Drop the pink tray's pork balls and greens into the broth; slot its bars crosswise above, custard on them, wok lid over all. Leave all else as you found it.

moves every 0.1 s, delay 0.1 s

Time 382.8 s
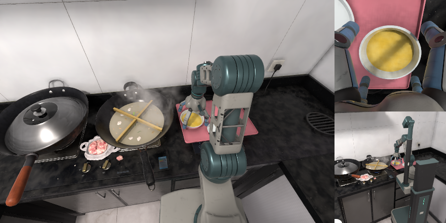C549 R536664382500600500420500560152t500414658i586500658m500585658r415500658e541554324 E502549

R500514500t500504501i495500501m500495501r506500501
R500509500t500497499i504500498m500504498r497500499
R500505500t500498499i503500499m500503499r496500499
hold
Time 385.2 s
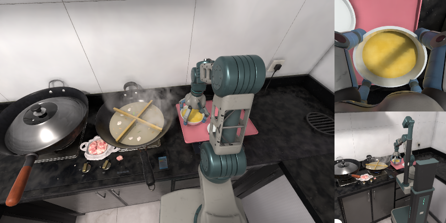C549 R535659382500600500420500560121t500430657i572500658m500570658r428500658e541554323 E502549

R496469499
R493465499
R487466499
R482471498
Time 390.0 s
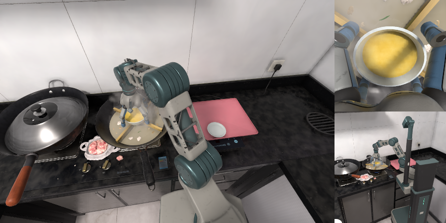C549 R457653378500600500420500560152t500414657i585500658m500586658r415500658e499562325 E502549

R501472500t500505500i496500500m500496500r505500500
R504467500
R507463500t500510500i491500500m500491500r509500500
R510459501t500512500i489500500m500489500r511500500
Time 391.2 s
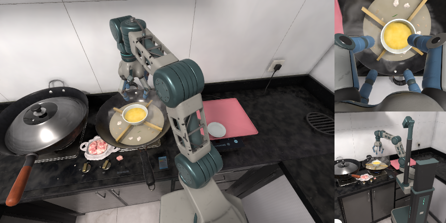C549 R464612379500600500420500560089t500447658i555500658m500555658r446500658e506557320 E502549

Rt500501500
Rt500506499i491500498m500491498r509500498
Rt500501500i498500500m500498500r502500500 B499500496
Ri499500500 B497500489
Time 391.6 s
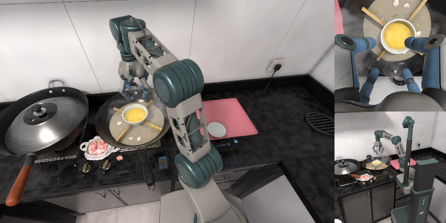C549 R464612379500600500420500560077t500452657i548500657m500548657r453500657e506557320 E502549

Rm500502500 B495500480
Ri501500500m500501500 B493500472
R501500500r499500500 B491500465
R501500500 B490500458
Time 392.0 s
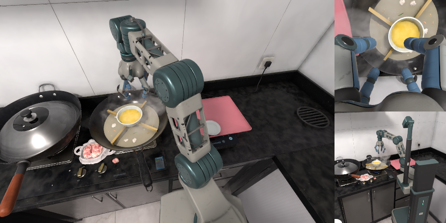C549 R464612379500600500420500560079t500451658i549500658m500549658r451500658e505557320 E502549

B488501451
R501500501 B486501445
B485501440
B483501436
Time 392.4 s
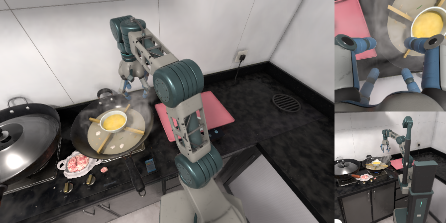C549 R465612379500600500420500561079t500451658i549500658m500549658r451500658e504557320 E502549

R501500500 B482501431
B481501426
B480502422
B480502420
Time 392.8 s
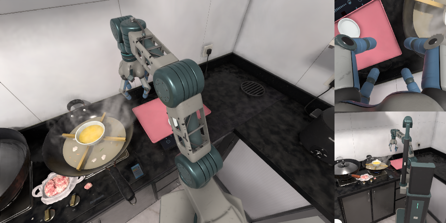C549 R465612379500600500420500560079t500451658i549500658m500549658r451500658e504557320 E502549

B480502420
B479502420
R500500500 B479502420
B479502420
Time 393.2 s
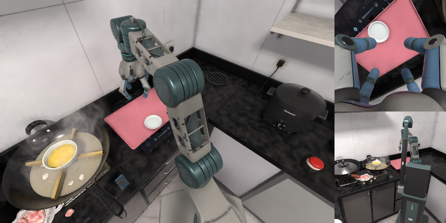C549 R465612379500600500420500560079t500451658i549500658m500549658r451500658e504557320 E502549

B480502422
B480502424
B481502428
B482502431
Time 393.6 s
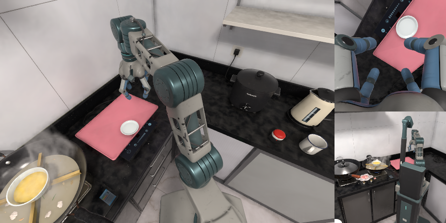C549 R465612379500600500420500560079t500451658i549500658m500549658r451500658e504557320 E502549

B484501436
B485501441
B486501446
B487501451
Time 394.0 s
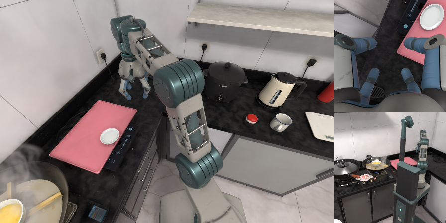C549 R465612379500600500420500560079t500451658i549500658m500549658r451500658e504557320 E502549

R499499500 B489501458
B491501465
R499500499 B493501472
B495501479
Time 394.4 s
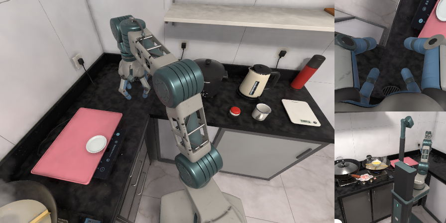C549 R465612379500600500420500560079t500451658i549500658m500549658r451500658e505557320 E502549

B497501487
R499500500
B495501502
B487501509
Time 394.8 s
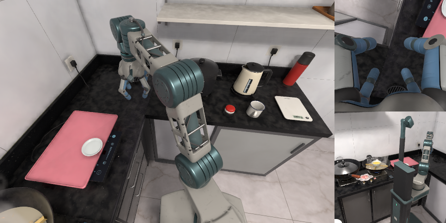C549 R464612379500600500420500560079t500451658i549500658m500549658r451500658e506557320 E502549

B477500517
B467500526
R498500498 B459499532
B452499537
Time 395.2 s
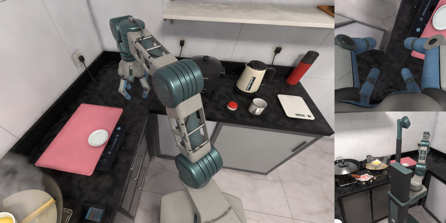C549 R464612379500600500420500560079t500451658i549500658m500549658r451500658e506557322 E502549

B445498541
R500499498 B440497544
B436497547
R500500499 B434496546
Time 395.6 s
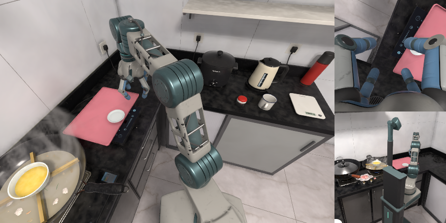C549 R464612378500600500420500560079t500451658i549500658m500549658r451500658e507557324 E502549

B433496546
B434496544
B435496541
B439497539
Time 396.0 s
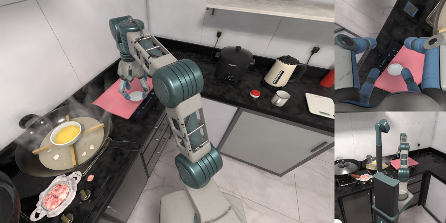C549 R464612378500600500420500560079t500451658i549500658m500549658r451500658e507557324 E502549

B444497534
R501500502 B450497530
B458498525
R501500501 B466498518
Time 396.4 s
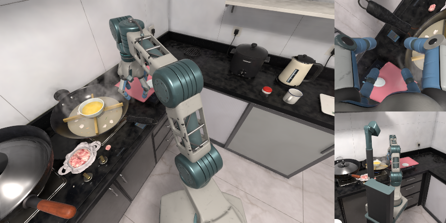C549 R464612379500600500420500560079t500451658i549500658m500549658r451500658e506557323 E502549

B475498513
B484499508
hold
B501499505
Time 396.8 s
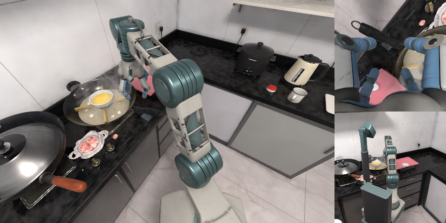C549 R464612379500600500420500560079t500451658i549500658m500549658r451500658e506557321 E502549

R501500502 B507499514
B511499525
B514499535
R499501500 B518500544
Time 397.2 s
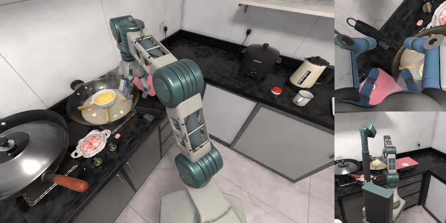C549 R464612379500600500420500560079t500451658i549500658m500549658r451500658e506557320 E502549

B522500551
B525500558
R500500500 B528501566
B531502574
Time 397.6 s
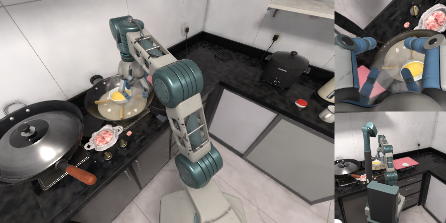C549 R464612379500600500420500560079t500451658i549500658m500549658r451500658e507557319 E502549

B533502578
B535502581
R500500500 B536503584
R499500499500499500500 B537503587
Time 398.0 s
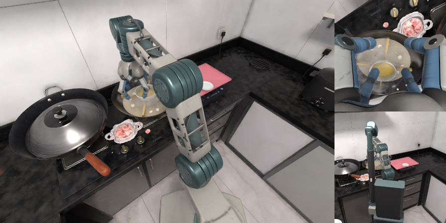C549 R464612378500600500420500560079t500451658i549500658m500549658r451500658e507557319 E502549

B538504586
B538504585
B538504583
R500500500 B537504579
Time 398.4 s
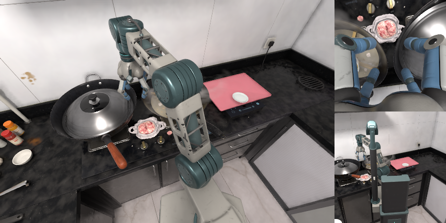C549 R464612378500600500420500560079t500451658i549500658m500549658r451500658e507557319 E502549

B535504576
B533503570
B530503564
B528503558
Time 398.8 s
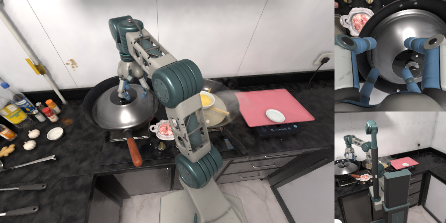C549 R464612378500600500420500560079t500451658i549500658m500549658r451500658e507557319 E502549

B525503551
R501500500 B522502543
R502499500500501500500 B518502535
B514502528
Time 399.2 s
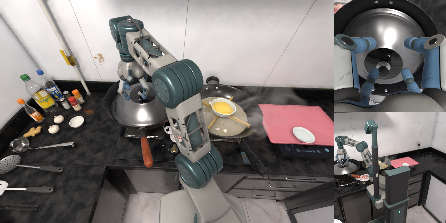C549 R464612378500600500420500560079t500451658i549500658m500549658r451500658e506557319 E502549

R500500500 B510502520
R501500500 B505501511
hold
hold
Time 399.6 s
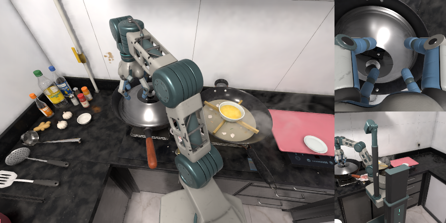C549 R464612378500600500420500560079t500451658i549500658m500549658r451500658e505557320 E502549

hold
R500500501
hold
hold
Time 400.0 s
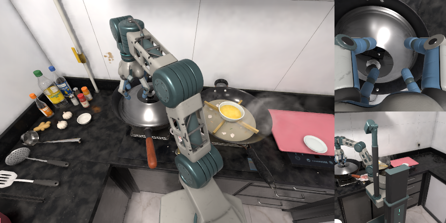C549 R464612379500600500420500560079t500451658i549500658m500549658r451500658e506557320 E502549

R505500507500503500500 B500500500
R511501515500505500500
R517503524500508500500
R520504528500510500500
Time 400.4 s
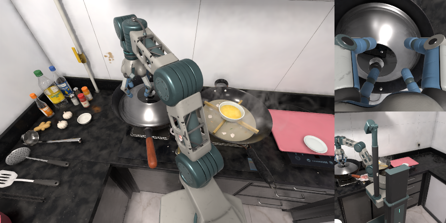C549 R468612383500600500424500564079t500451658i549500658m500549658r451500658e506558322 E502549

R522505530500511500500
R522505529500511500500
R518504523500509500500
R512502516501506500500
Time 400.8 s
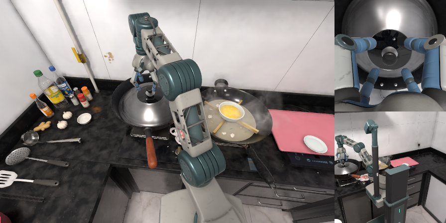C549 R477614395500600499435501576079t500451658i549500658m500549658r451500658e507562331 E502549

R506501509501503500500
hold
hold
hold
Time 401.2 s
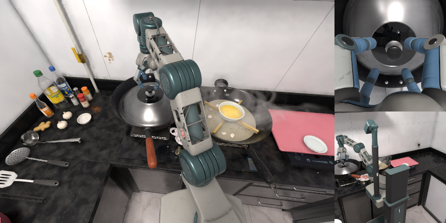C549 R479615399500600500438500578079t500451658i549500658m500549658r451500658e508564334 E502549

R498505503t500501500i498500500m500498500r502500500
R496511506i499500500m500499500
R494518507t500506499i491500498m500491498r509500498
R495521506t500503500i497500500m500497500r503500500
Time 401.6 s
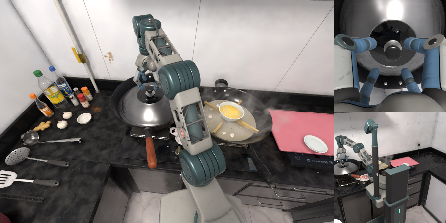C549 R478618400500600500438500578077t500452658i548500658m500548658r452500658e508565335 E502549

R496521504t500507499i489500498m500489498r511500498
R498520502t500500501i501500501m500501501r499500501
R500516500
R500511499i504500501m500504501r496500501
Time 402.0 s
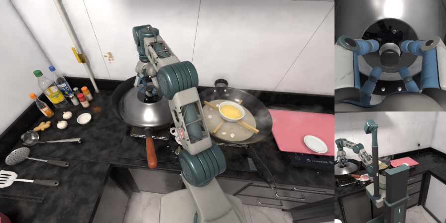C549 R477627402500600500438500578066t500457657i542500657m500542657r459500657e507567337 E502549

R500506500
hold
hold
Rt500507500i494500500m500494500r506500500
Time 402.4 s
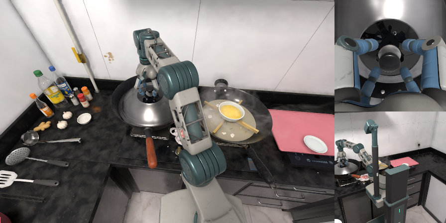C549 R476629402500600500438500578070t500455658i544500658m500544657r456500658e507567336 E502549

Rt500513500i488500500m500488500r512500500
Rt500513499i488500500m500488500r513500500
Rt500513499i488500500m500488500r513500500
Rt500506500i493500500m500490500r506500500
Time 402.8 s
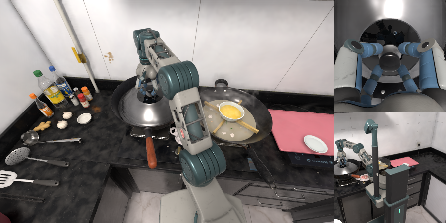C549 R477629402500600500438500578046t500468658i533500658m500533658r467500658e507566336 E502549

Rt500505500i495500500m500495500r506500500
Rt500501499i498500499m500499499r503500498
Rt500511495i485500493m500484493r518500492
R500498499t500519490i473500485m500471484r530500484
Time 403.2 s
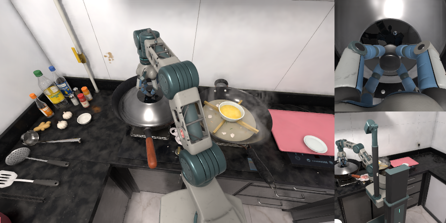C549 R477629402500600500438500578036t500473657i527500657m500529658r471500658e507567336 E502549

R501488499t500522489i468500482m500466481r535500480
R502476498m500472483r529500483
R502472498t500515493i476500487m500476486r525500486
R501472499t500514493i477500487r524500486
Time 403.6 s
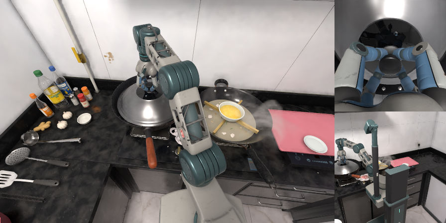C549 R477624401500600500438500578022t500480654i520500654m500521654r480500655e508566336 E502549

R501481499i478500488m500477487r523500487
Rt500513494i479500488m500478488r522500488
Rt500512494m500479488
Ri480500489r521500488
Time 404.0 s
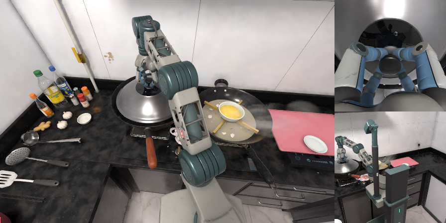C549 R477618401500600500438500578022t500480654i520500654m500521654r479500655e507567337 E502549

R500496499m500480489r521499489
R501490498
R503483497
R509477495
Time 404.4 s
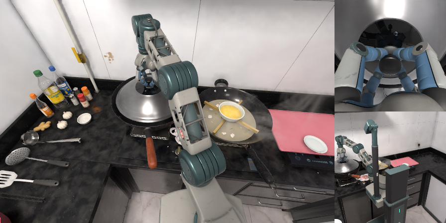C549 R477616401500600500438500578022t500480654i520500654m500521654r479500655e507567337 E502549

R518477493
R535485492t500511495i481499490r520499489
R550494492
R557498492
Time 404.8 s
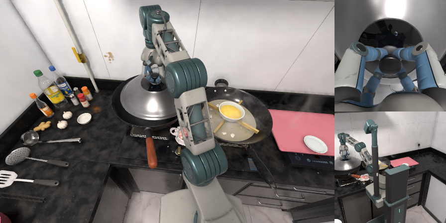C549 R488609398500600500438500578022t500480654i520500654m500521654r479500655e512563334 E502549

R556499491
R555498491
R556497492
R557497492i481499490r520499490
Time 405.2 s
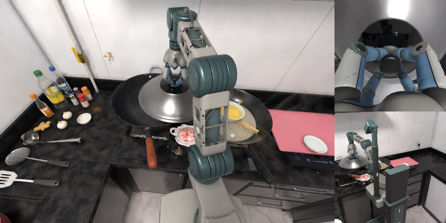C549 R513610394500600500438500578022t500480654i520500654m500521654r479500655e526555325 E502549

R556498491
R554498491i482499490m501481489r520499489e521495489
R554498491i482499490m501481489r519499489e519497491
R553498492i482499491m501481490r519499490
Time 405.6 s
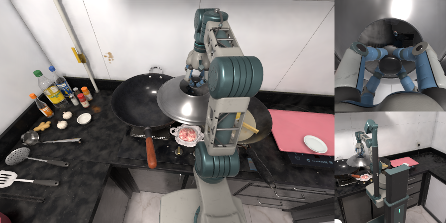C549 R536610390500600500438500578022t500480654i520500654m500521654r479500655e537552319 E502549

R554497493i482499490m501481490r519499490
R556497493i482499490m501481490r519499490
R556498492i482499490m501481490r519498490
R557499491i482499490m501481490r519498490
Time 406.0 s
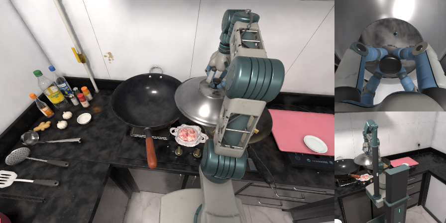C549 R560610387500600500438500578022t500480654i520500654m500521654r479500655e547552316 E502549

R557500492i482498490m501481490r519498490
R552502493i482498490m501481490r519498490
R543506494i482498490m501481490r519498490
R527515496i482498490m501481490r519498490
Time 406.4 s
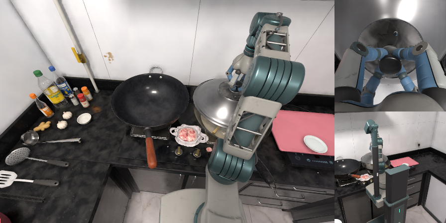C549 R583612384499600500438500578022t500480654i520500654m500521654r479500655e557552316 E502549

R513524498i482498490m501481490r519498490
R503529499i482498490m501481490r519498490
R500531500i482498490m501481490r519498490
R498526500i482498490m501481490r519498490
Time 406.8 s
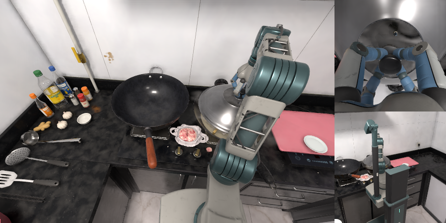C549 R589623383500600500438500578022t500480654i520500654m500521654r479500655e560553317 E502549

R498520500i482498490m501481490r519498490
R498515500i482498491m501481490r519498491
R499512499i482498491m501481490r519498491
R499508500i482498490m502481490r519498490
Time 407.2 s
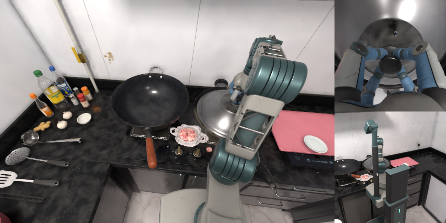C549 R589632383500600500438500578022t500480654i520500654m500521655r479500655e560553318 E502549

R499504500i482498491m502481490r518498491
R500501500t500510495i483498491m502482490r518498491
Ri483498491m502482490r517498491
Ri483498491m502482490r517498491
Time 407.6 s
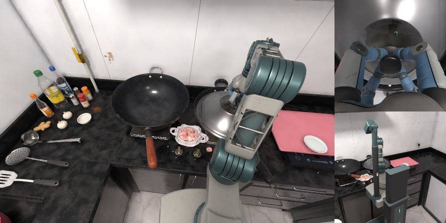C549 R588635383500600500438500578022t500480654i520500654m500521655r480500655e560553319 E502549

Ri483498491m502482490r517498491
R501501500t500507496i487498493m501487493r513498494
Rt500502499i496499498m500495498r504499498
R501500500t500499500i501500500m500501500r499500500
